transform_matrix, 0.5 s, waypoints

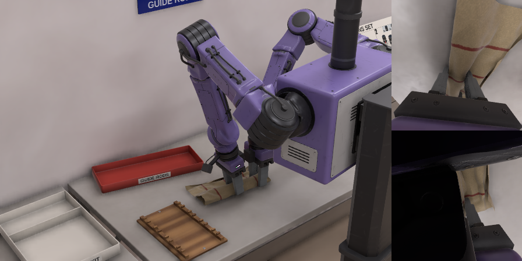R 323 -19 815, -1 0 -100, 97 -23 -1, 38. L 344 69 818, -4 -21 -98, 97 -23 1, 39. Base. Camera -678 1210 1815, 64 -61 -46, -70 -72 -2
right matrix: 0.235 0.972 -0.008 0.323 0.972 -0.235 0.000 -0.019 -0.002 -0.008 -1.000 0.815; gripper: 0.038
left matrix: 0.229 0.973 -0.043 0.344 0.950 -0.233 -0.207 0.069 -0.211 0.006 -0.977 0.818; gripper: 0.039
base: 0.000 0.000 0.000

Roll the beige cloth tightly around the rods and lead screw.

right matrix: 0.227 0.974 -0.008 0.323 0.974 -0.227 -0.001 -0.019 -0.003 -0.007 -1.000 0.812; gripper: 0.028
left matrix: 0.234 0.971 -0.043 0.344 0.950 -0.238 -0.200 0.069 -0.204 0.006 -0.979 0.818; gripper: 0.034
